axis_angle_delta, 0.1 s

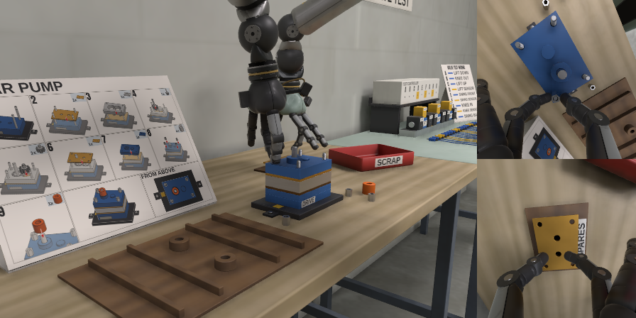R 644 -238 69, 0 1 -100, -100 1 0, 24, tips 0 -22 145, 23 103 129, 0 20 147, -23 102 129. L 476 53 113, -10 -9 -99, -79 61 2, 12, tips 0 15 146, 23 -102 130, 0 -15 146, -23 -101 130. Base. Camera -32 737 287, 65 -73 -21, -75 -66 -1

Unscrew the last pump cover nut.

right position: 0.0 0.0 0.0; rotation: -1.00 -0.07 0.02 0.1; thumb: 0.0 -0.1 0.0; index: 0.0 0.0 0.0; middle: 0.0 0.0 0.0; ring: 0.0 0.0 0.0
left position: 0.0 0.1 0.0; rotation: -0.13 -0.10 -0.99 4.9; gripper: 1.4; thumb: 0.0 0.3 -0.1; index: 0.0 0.0 0.0; middle: 0.0 -0.1 -0.1; ring: 0.0 -0.1 -0.1
base: 0.0 0.0 0.0
